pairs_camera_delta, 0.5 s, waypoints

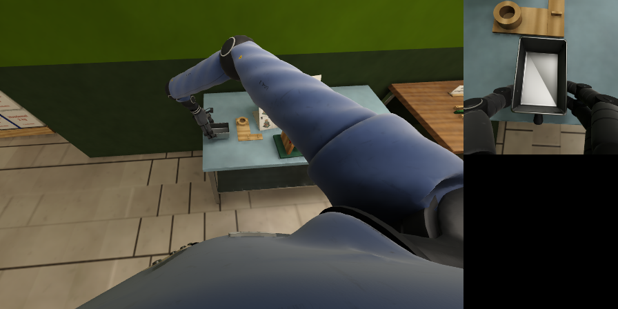R -123 -161 1104, 41 47 79, 8 84 -54, 84, tips 0 -55 177, 15 51 178, -15 51 178. Base. Camera 892, 0 -54 -84

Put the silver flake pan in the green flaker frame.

position x=+35 y=+35 z=-52 rotation rx=-0.2 ry=-5.7 rz=-8.8 grip=-15 thumb thumb_x=+0 thumb_y=+29 thumb_z=-5 index index_x=+0 index_y=-25 index_z=-4 middle middle_x=+0 middle_y=-24 middle_z=-3 | base forward=+0 left=+0 turn_left=+0.0
